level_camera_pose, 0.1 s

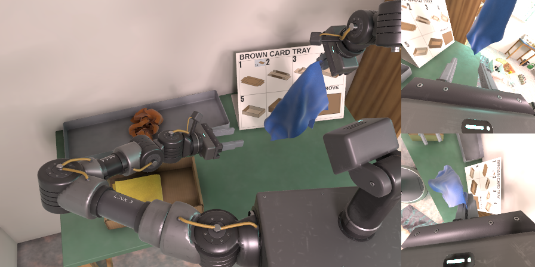R 292 708 761, -27 88 38, -19 -44 88, 2. L 83 937 705, 90 27 35, 40 -16 -90, 50. Base. Camera 1203, -2 79 61, 100 2 0
R573677440473588538481456588002 L521734426590527535540484410050 B500500500

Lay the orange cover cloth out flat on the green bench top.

R573677440472588538481456588005 L522737426591522535537493407050
